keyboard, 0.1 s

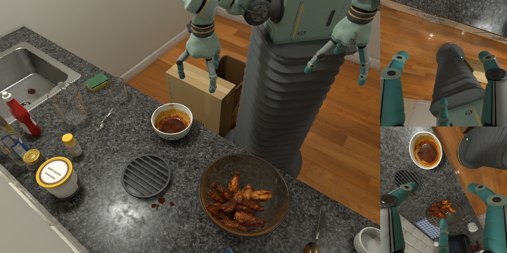R 24 542 639, 2 100 -1, 99 -2 -14, 108, tips 0 -64 147, 52 30 147, -52 30 147. L 410 514 636, 0 100 0, -99 0 -13, 142, tips 0 82 147, 71 -41 147, -71 -41 147. Camera 885, -2 77 63, 100 3 0

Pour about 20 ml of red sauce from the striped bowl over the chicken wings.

R> a13 f21 w4 e4 x18 thumb 0 3 0 index -3 -1 0 middle 3 -1 0
